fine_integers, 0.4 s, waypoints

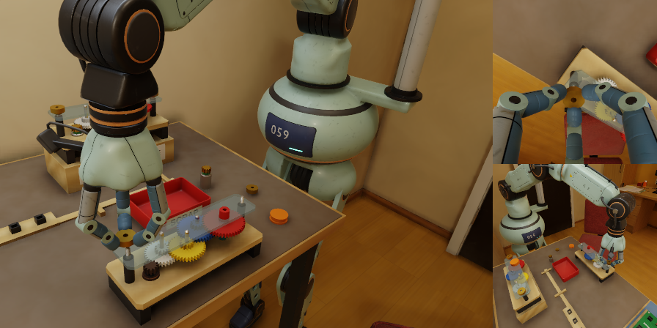R 660 98 124, 0 -1 -100, -100 6 0, 20, tips 0 -19 146, 16 9 146, -15 8 147. Base. Camera 902 434 452, -73 -49 -48, -60 80 10
66045,9772,12407,21425,-22865,45,2007,0,-1908,14644,1559,851,14607,-1526,807,14656,0,0,0

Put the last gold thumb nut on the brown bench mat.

64986,6337,13301,12422,-28773,6,458,0,-915,14131,573,135,14008,-617,103,14148,-6,5,0
